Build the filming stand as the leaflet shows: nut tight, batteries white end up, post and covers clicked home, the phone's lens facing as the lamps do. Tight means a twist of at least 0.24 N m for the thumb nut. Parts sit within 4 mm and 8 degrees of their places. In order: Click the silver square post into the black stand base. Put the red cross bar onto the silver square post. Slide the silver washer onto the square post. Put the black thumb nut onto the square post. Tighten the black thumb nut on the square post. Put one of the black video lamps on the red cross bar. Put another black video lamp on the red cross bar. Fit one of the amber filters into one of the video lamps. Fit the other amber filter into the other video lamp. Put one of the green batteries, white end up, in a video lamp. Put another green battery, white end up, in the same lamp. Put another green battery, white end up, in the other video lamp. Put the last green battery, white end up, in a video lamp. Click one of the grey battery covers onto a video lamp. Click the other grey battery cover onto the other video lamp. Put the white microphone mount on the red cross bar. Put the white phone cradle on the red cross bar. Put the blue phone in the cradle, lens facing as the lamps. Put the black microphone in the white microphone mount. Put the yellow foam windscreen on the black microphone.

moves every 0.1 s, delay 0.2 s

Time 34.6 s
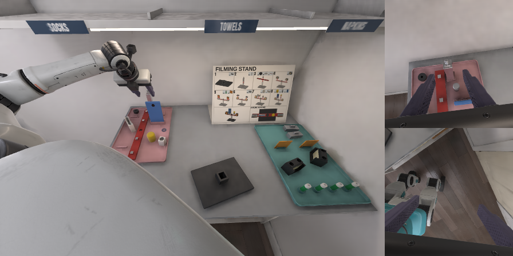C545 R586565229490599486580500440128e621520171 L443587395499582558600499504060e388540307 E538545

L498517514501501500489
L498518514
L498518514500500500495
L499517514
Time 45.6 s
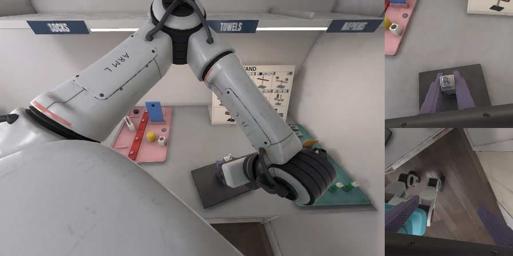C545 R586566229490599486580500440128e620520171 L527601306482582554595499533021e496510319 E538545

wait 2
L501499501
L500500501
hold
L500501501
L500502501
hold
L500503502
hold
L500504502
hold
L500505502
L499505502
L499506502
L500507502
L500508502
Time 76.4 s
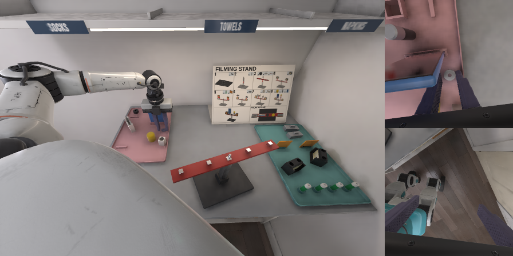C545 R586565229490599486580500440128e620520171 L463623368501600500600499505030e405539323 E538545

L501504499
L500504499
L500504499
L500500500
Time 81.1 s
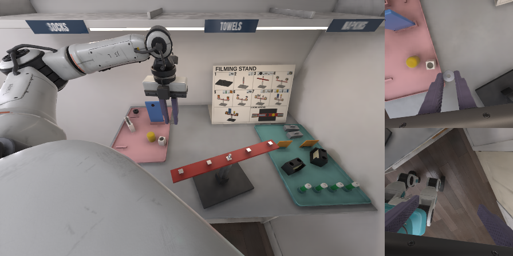C545 R586565229490599486580500440128e620519171 L482586341501600501600499492023e409532326 E538545

L526489478500504500500
L527489478500505500500
L528489479499505500500
L528490480499504499500e528487508
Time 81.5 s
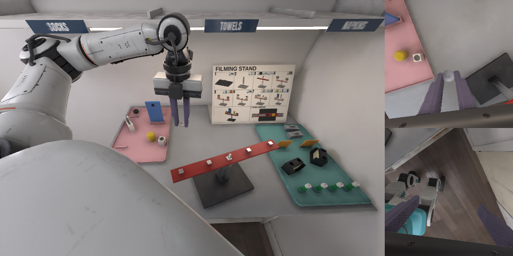C545 R586565229490599486580500440128e621519171 L494581332500600501599500486023e419528331 E538545

L528491480500504499500
L527492480500504499500
L527494480499504500500
L526496480500504500500
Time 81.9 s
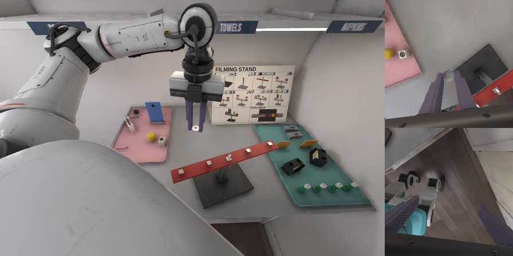C545 R586566229490599486580500440128e621520171 L506577323500600501598500479023e432523336 E538545

L523498479500504499500
L521499479500503499500
L519501480499504500500e524493499
L518503481499504500500
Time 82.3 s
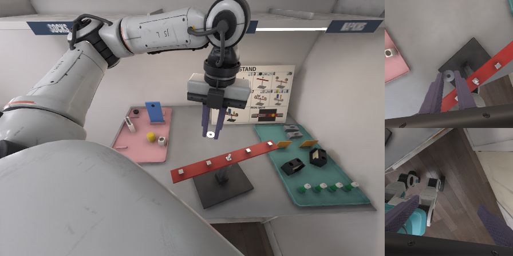C545 R586566229490599486580500440128e620520171 L517575314501600501596500473023e446520337 E538545

L517506482500504499500
L515509483500504499500
L514509484499503499500
L512508486499502500500
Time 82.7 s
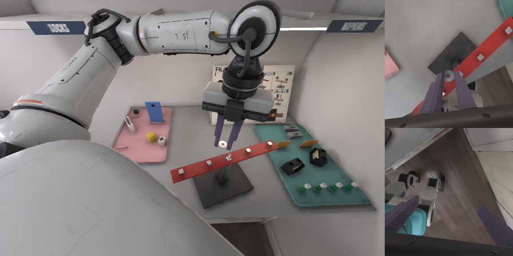C545 R586566229490599486580500440128e620520171 L524577305501600501595500468023e457518337 E538545

L507505492500502500500
hold
hold
hold
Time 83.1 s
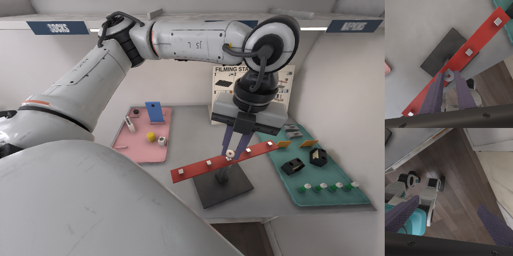C545 R586566229490599486580500440128e620520171 L529580301501600500593499464023e463519336 E538545

hold
hold
L500501499
L501502499
hold
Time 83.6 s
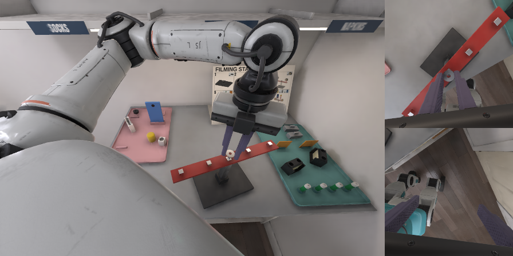C545 R586566229490599486580500440128e620520171 L529580301501600500593499464023e463519336 E538545

L501502500
hold
L500501500
L500501500
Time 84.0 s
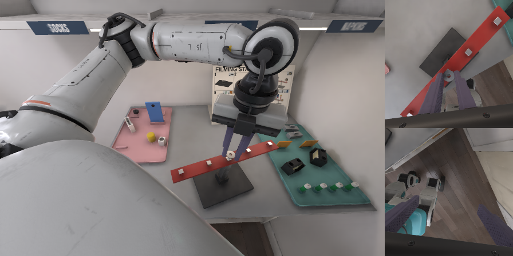C545 R586566229490599486580500440128e620520171 L529581300501600500593499464023e464519336 E538545

L499502499
L499502499
L500500500
hold
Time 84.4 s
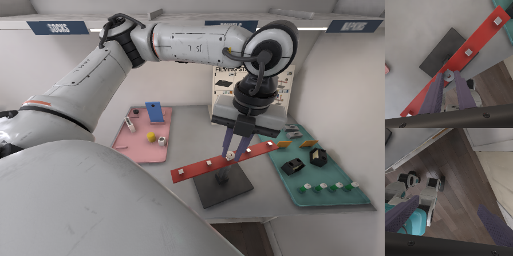C545 R586566229490599486580500440128e620520171 L529581300501600500594499465023e464519336 E538545

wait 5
L499500499
hold
L499500500
hold
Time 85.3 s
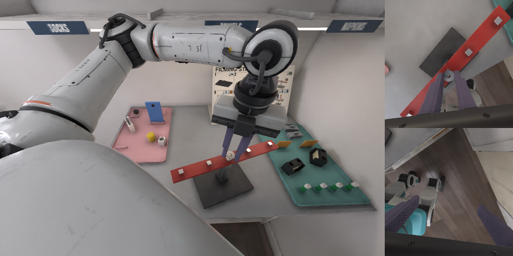C545 R586566229490599486580500440128e620520171 L529581300501600500593499465023e464519336 E538545

L499501500
L499502500
hold
L499500500
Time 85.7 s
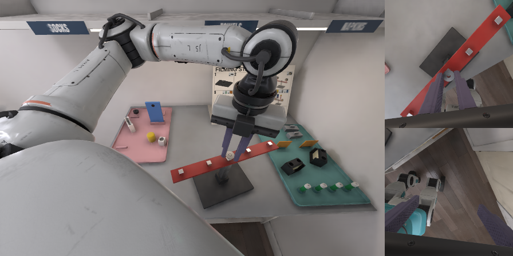C545 R586566229490599486580500440128e620520171 L529581300501600500593499464023e463519336 E538545

hold
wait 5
L500500501
hold
hold
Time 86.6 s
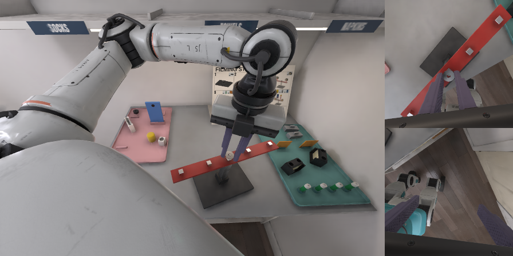C545 R586566229490599486580500440128e621520171 L528581300501600500593499464023e463519336 E538545

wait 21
L501500500
L502500500
L502500500
L502500500
hold
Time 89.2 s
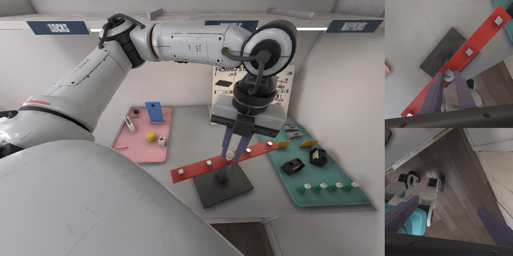C545 R586566229490599486580500440128e621520171 L529581300501600500593499464023e464519336 E538545

hold
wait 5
L499499500
hold
hold
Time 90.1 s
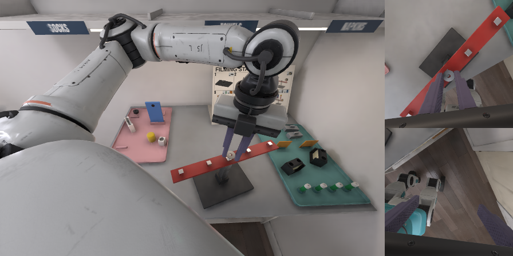C545 R586566229490599486580500440128e620520171 L529581300501600500593499464023e464519336 E538545

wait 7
L500501500
hold
L500502500
hold
hold
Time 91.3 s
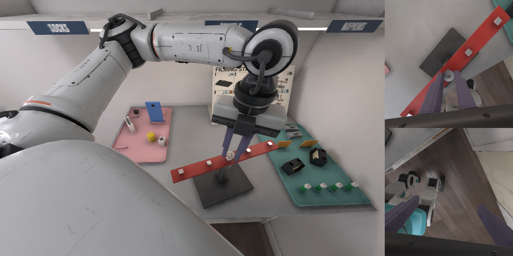C545 R586566229490599486580500440128e620520171 L529581300501600500593499464023e464519336 E538545

L500502500
hold
L501501500
hold
L500501499
L499501499
L499501500
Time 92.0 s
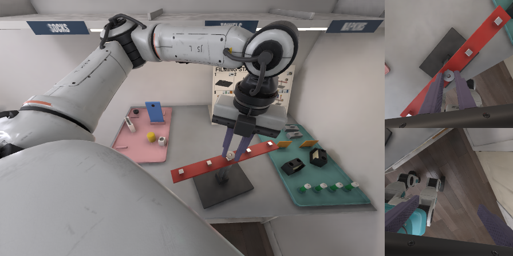C545 R586566229490599486580500440128e621520171 L529581300501600500593499465023e464520336 E538545

L500501500
L500501501
L500500500
L500501500
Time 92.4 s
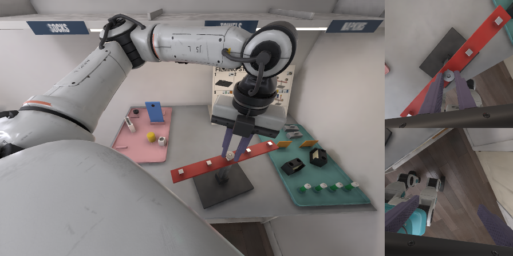C545 R586566229490599486580500440128e621520171 L529582300501600500593499464023e464520336 E538545

hold
L500501500
L500501500
L500502500
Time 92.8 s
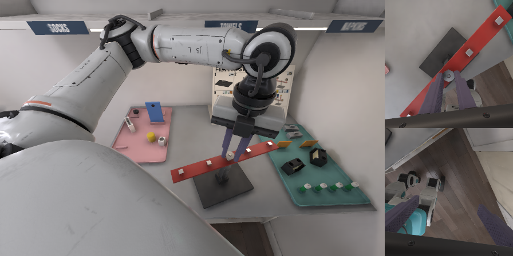C545 R586566229490599486580500440128e621520171 L529582300501600500593499464023e464520336 E538545

hold
L500501500
L500501500
L500501500
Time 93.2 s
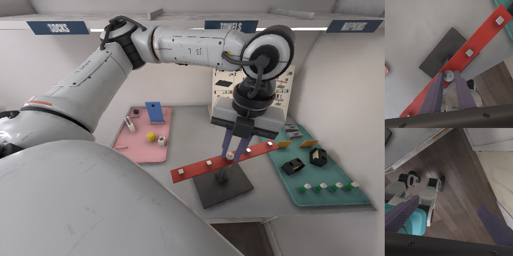C545 R586566229490599486580500440128e620520171 L529583300501600500593499464023e464520336 E538545

L500501500
L500502500
hold
L500501500
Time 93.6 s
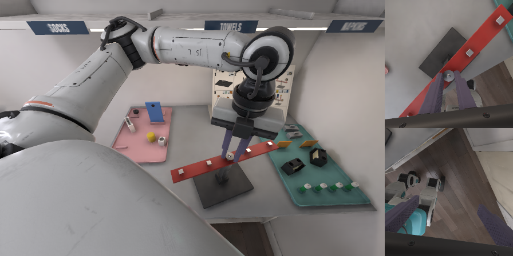C545 R586566229490599486580500440128e620520171 L529583300501600500593499464023e464521336 E538545

L500501500
L500502500
hold
L500501500
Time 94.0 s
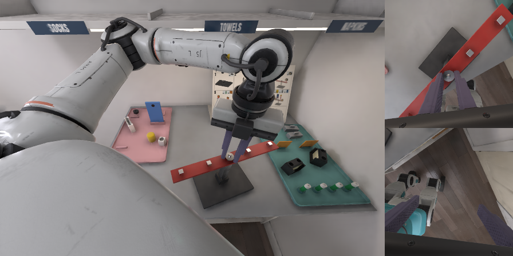C545 R586566229490599486580500440128e620520171 L529584300501600500593499464023e464521337 E538545

L500501499
L500502499
L500502500
hold
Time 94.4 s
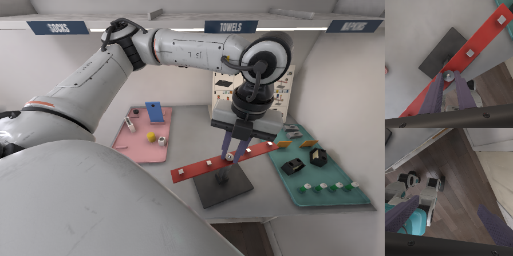C545 R586566229490599486580500440128e621520171 L529584300501600500593499465023e464521337 E538545

L500501500
L500502500
hold
L500501500
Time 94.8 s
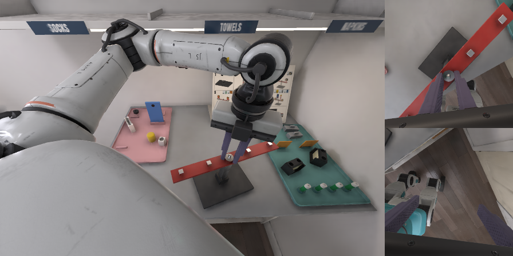C545 R586566229490599486580500440128e621520171 L529585300501600500593499464023e464521337 E538545

L500501500
L500502500
hold
L500502500
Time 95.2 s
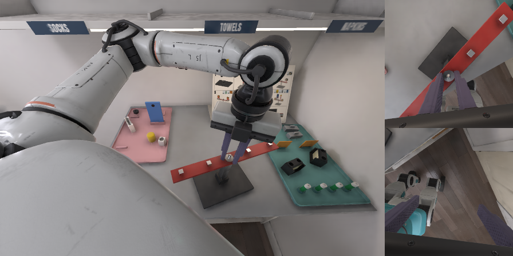C545 R586566229490599486580500440128e621520171 L529586300501600500593499464023e464522337 E538545

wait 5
L500501500
hold
L500500500
hold
hold
hold
hold
L500500500500500500521
hold
hold
hold
hold
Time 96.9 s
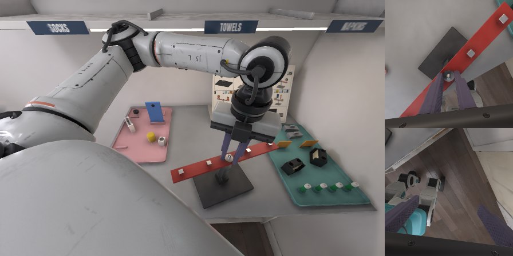C545 R586566229490599486580500440128e620520171 L529586300501600500593499464023e464522337 E538545

hold
hold
hold
L500488499
L500476499
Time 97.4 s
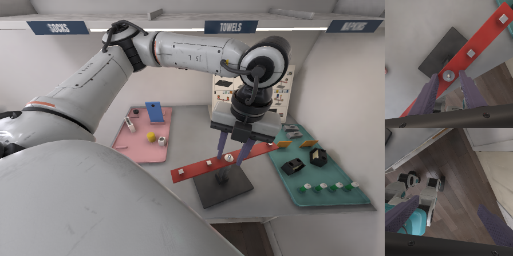C545 R586566229490599486580500440128e620520171 L529586300501600500593499464044e464522337 E538545

L500473499
L499478500
L497488502501499500500
L494497504501497500500
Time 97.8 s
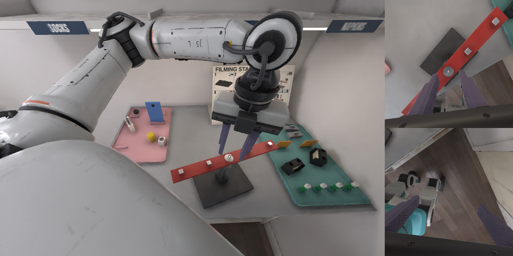C545 R586566229490599486580500440128e621520171 L529578300501600500593499464044e464518336 E538545

L487500507501496500500
L480501510501496500500
L474503514501497500500
L469503517501497500500
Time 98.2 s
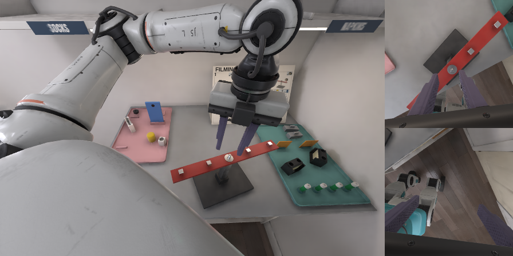C545 R586566229490599486580500440128e620520171 L526575302501600501595499468044e460517336 E538545

L463502519501496500500e455505499
L457500521501495500500
L455501522501496500500
L455504523501496500500
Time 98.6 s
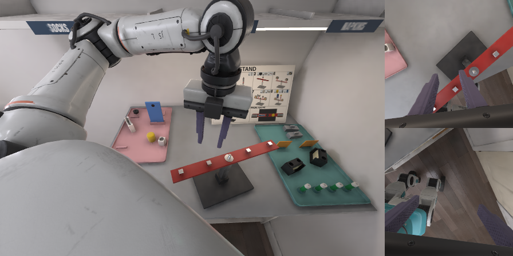C545 R586566229490599486580500440128e620520171 L512575309502600503596499473044e444519337 E538545

L458505523501496501500
L461504521501495501500
L464506519501495501500e461510482
L464509518501495501500
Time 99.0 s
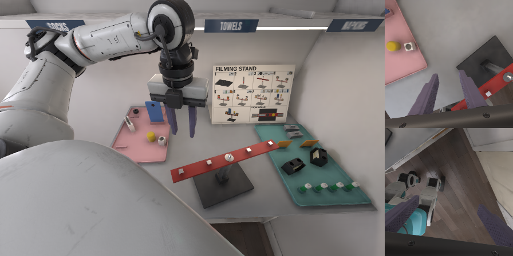C545 R586565229490599486580500440128e621519171 L493576319503600504598498479044e421525332 E538545

L464512517501494501500
L464515517501494501500
L464516518501494500500
L464517519501494500500
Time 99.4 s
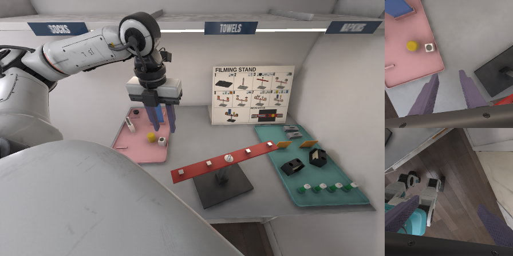C545 R586566229490599486580500440128e621520171 L476581327502600506599499488044e404532322 E538545

L464518519501494501500
L465518519501494501500e479511473
L466518519501494500500
L469517519501494500500
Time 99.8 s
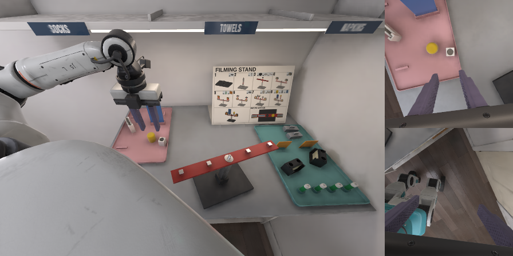C545 R586566229490599486580500440128e621520171 L460589335501600507600499497044e391537309 E538545

L480511512
hold
hold
hold
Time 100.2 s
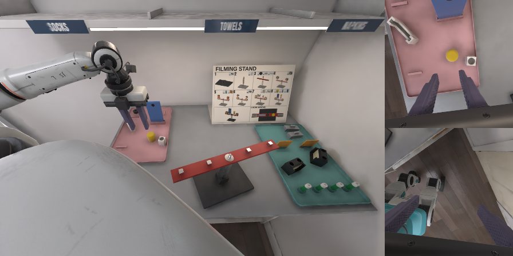C545 R586565229490599486580500440128e621519171 L448595342501600507600499504044e384539300 E538545

hold
hold
L488506511500497500500
Re500499500 L476512521499495500500e496504492
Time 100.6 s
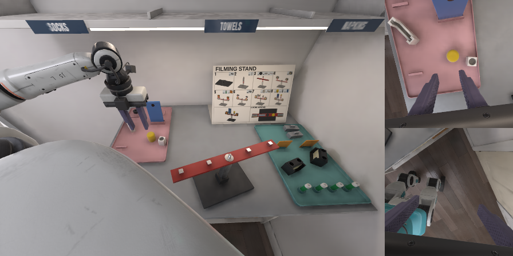C545 R586565229490599486580500440128e621519171 L448595342501600508600499504044e384539300 E538545

L471511525499495500500
L470508526499496500500
L471508527498496500500
L473507530498495500500
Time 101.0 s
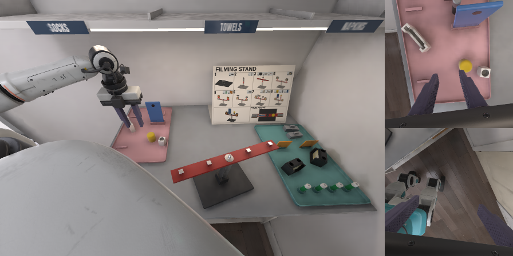C545 R586566229490599486580500440128e621520171 L438599351500600506599499511044e383540298 E538545

L476507531498495500500
L478507531499496500500
L482508532499496500500
L485510532499496500500
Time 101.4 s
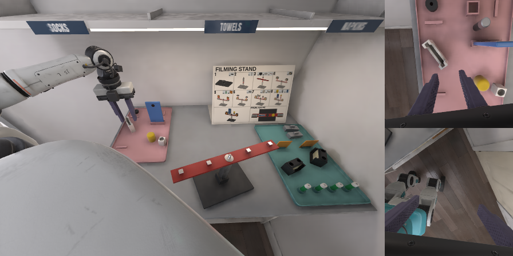C545 R586566229490599486580500440128e621520171 L426603364501600502598499517044e384539300 E538545

L489510531500497501500
L492508530501498501500
L494508529501498500500
L495510528501498500500
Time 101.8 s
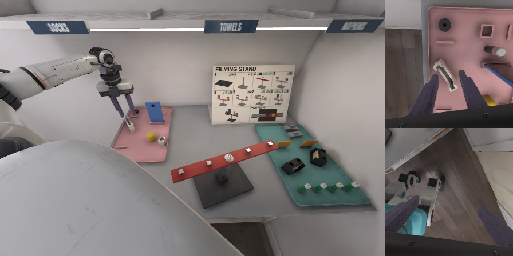C545 R586566229490599486580500440128e621520171 L420607378501600500597499523044e389538308 E538545

L495511528501498501500
L496510527501498501500
L497510526501498500500
Re500500501 L498510526e525498520
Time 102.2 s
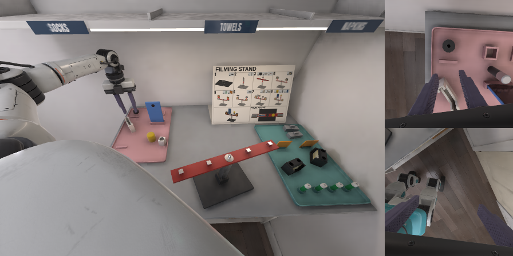C545 R586566229490599486580500440128e620520171 L417611390501600500597499526044e397538317 E538545

L497509526501498501500
L497506524
L498505513
L500502505500500500500
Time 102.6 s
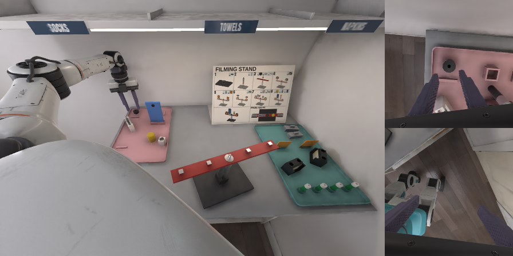C545 R586566229490599486580500440128e620520171 L416615401501600501596499528044e408538326 E538545

L500500501
hold
hold
hold
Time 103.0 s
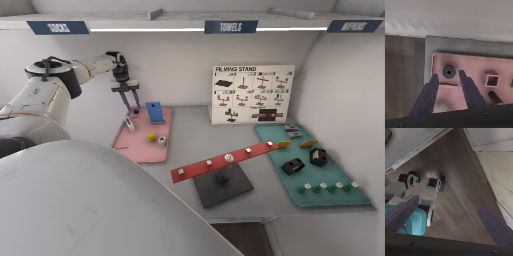C545 R586566229490599486580500440128e621520171 L415616403501600500596499528044e414538329 E538545

hold
L499504500
L498508501
L499510501
L501510501
L501510501
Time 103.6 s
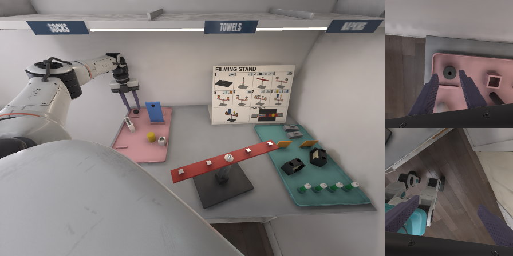C545 R586566229490599486580500440128e621520171 L415618404501600500596499528044e414539329 E538545

L500511500
L499510500
L499507500
L500504500
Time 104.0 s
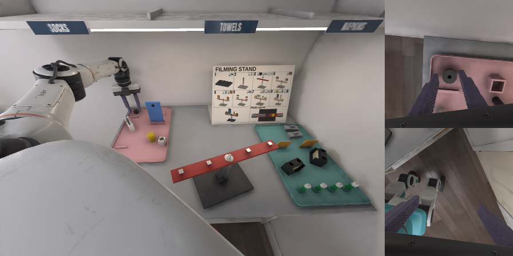C545 R586566229490599486580500440128e620520171 L415622404501600500596499528044e415541330 E538545

hold
hold
hold
hold
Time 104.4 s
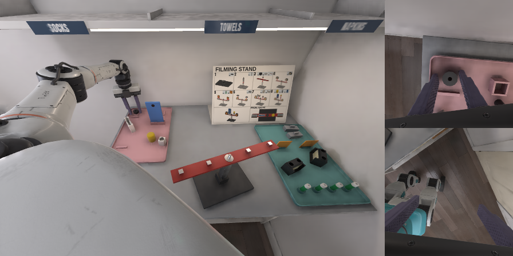C545 R586566229490599486580500440128e621520171 L415624404501600501596499528044e416542330 E538545

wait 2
L500500501500500500494
L501500501
hold
L501500500500500500494
hold
L500499500500500500494
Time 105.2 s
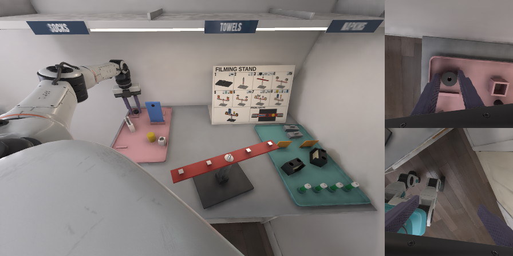C545 R586566229490599486580500440128e621520171 L415624404501600500596499528038e416542330 E538545

hold
L500500500500500500494
hold
hold
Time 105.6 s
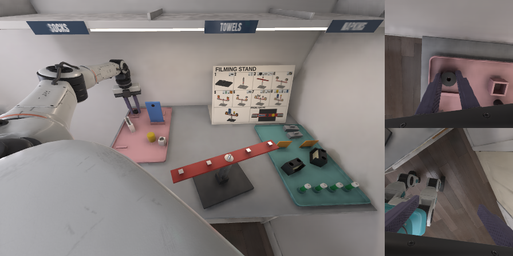C545 R586566229490599486580500440128e621520171 L415624404501600501596499528030e416542330 E538545

hold
L500494499
L500489497
L500485496
L501484497
L501483497
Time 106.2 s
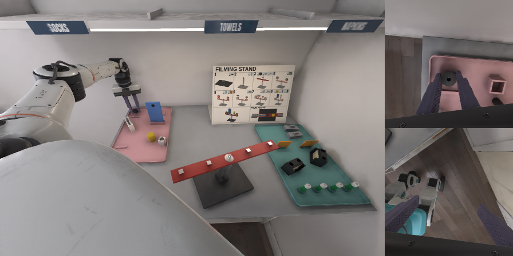C545 R586566229490599486580500440128e620520171 L415622404501600501596499528030e414541330 E538545

L501483495
L500484496
L499487497
L500492498
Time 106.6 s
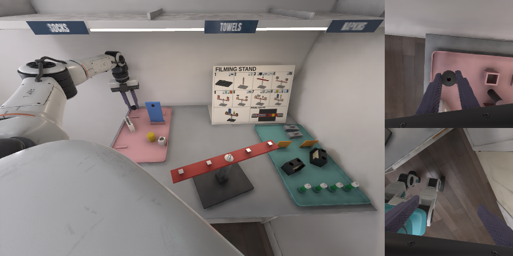C545 R586566229490599486580500440128e620520171 L416614402501600501596499528030e411538327 E538545

hold
hold
hold
hold
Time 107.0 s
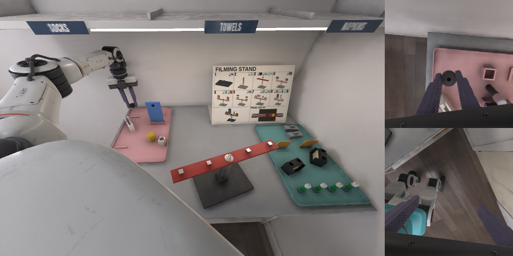C545 R586566229490599486580500440128e621520171 L416611401501600500596499528030e409537327 E538545

L501498491
L501495481
L501493476
L502493474
L504493472
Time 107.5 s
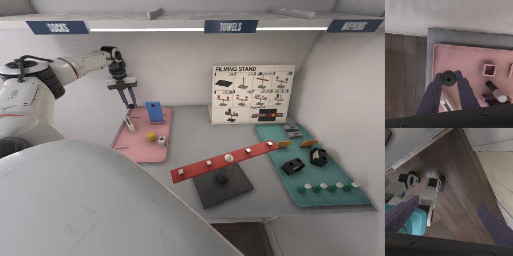C545 R586566229490599486580500440128e620520171 L416610397500600501596500528030e404537323 E538545

L505494471500501500500
L505494471
L507494470
L508494470
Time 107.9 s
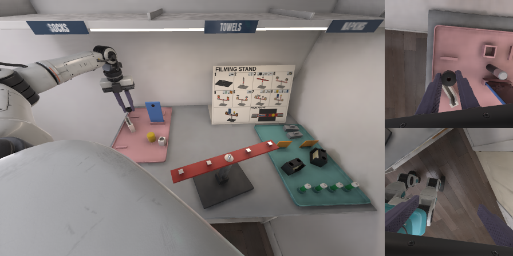C545 R586566229490599486580500440128e621520171 L417607385500600502596499528030e394537313 E538545

L510494469
L513493469
L516493468
L519495467e494506488
